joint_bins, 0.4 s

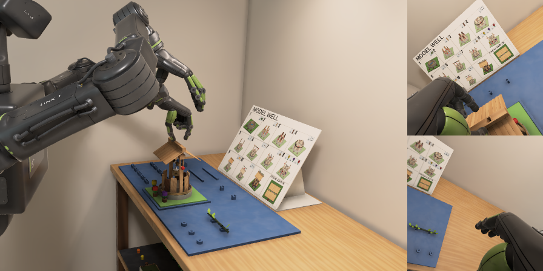R joints 117 15 -73 99 -98 105 -99, 426 9 393, 0 0 -100, 100 0 0, 96, tips 15 -12 123, 21 106 124, 4 106 125, -13 107 122, -28 104 102. L joints 117 70 -106 120 66 -78 69, 473 324 225, 4 1 -100, -95 -30 -4, 15, tips 15 -25 124, 15 -68 125, 6 -43 74, -10 -41 66, -22 -39 60. Torso joints 405. Base. Camera 330 -1023 601, 16 95 -26, 99 -15 4

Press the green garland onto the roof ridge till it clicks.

129 127 128 128 128 129 128 255 128 128 128 128 128 128 128 128 128 128 128 128 128 128 128 125 87 126 117 128 127 157 41 128 128 128 128 128 128 128 128 128 128 128 128 128 128 128 127 128 128 128
